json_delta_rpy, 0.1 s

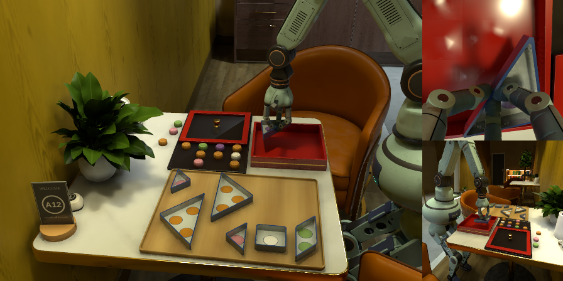R 367 -56 830, 0 1 -100, 86 -50 0, 0, tips 0 -9 146, 5 4 145, -5 4 145. Base. Camera 184 1243 1538, 26 -82 -50, -96 -29 -2

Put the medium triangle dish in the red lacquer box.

{"arm": {"position": {"x": 5.2, "y": -10.8, "z": -2.0}, "rotation": {"roll": 0.0, "pitch": 0.0, "yaw": -1.7}, "grip": 0.15}}
